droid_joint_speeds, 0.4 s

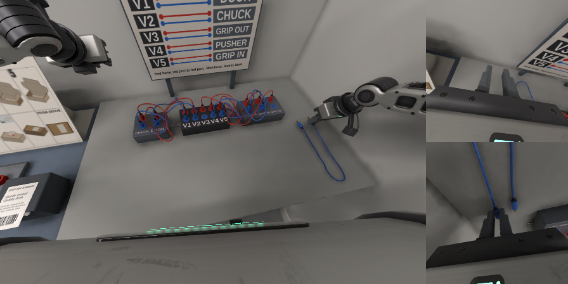R joints 87 76 -112 95 82 -45 15, 465 -430 33, 36 5 -93, -13 99 1, 11. L joints 97 64 -96 114 47 -67 -109, 555 300 239, 75 13 -64, 17 -98 0, 23. Torso joints 427. Base. Head -3 57. Camera 110 -4 467, 54 -3 -84, -6 -100 0

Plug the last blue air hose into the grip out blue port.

[0.38, -0.16, -0.04, -0.25, 0.56, -0.73, -1.20, 1.00, 0.04, 0.00, -0.03, 0.00, 0.03, 0.00, 0.00, 0.79, -0.008, 0.000, 0.000, 0.000, 0.00, 0.00]
